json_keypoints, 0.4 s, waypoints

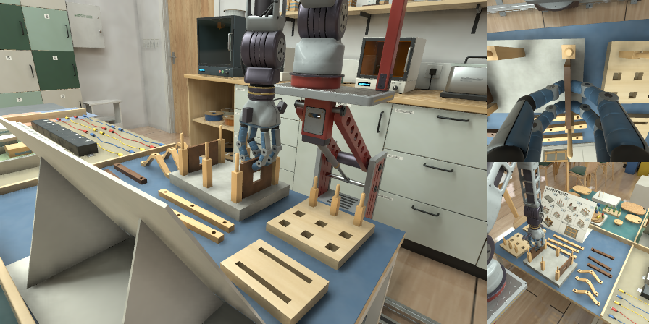R 593 72 112, 0 0 -100, 2 100 0, 1, tips 19 -8 146, 18 9 146, -18 9 146, -18 -9 146. Base. Camera 1093 470 356, -70 -62 -36, -67 74 3
{"arm": {"points": [593.1, 72.6, 231.8, 593.0, 61.4, 111.8, 593.5, 82.7, 111.7], "thumb": [18.5, -8.2, 146.0], "index": [18.4, 9.1, 145.8], "middle": [-18.4, 8.7, 146.3], "ring": [-18.4, -8.5, 146.3]}, "base": [0.0, 0.0, 0.000]}

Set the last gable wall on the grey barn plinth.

{"arm": {"points": [593.0, 73.0, 228.8, 592.9, 62.5, 108.8, 593.4, 82.5, 108.8], "thumb": [18.5, 15.9, 131.8], "index": [18.4, -24.5, 123.4], "middle": [-19.4, -27.3, 122.3], "ring": [-19.4, 26.5, 122.3]}}
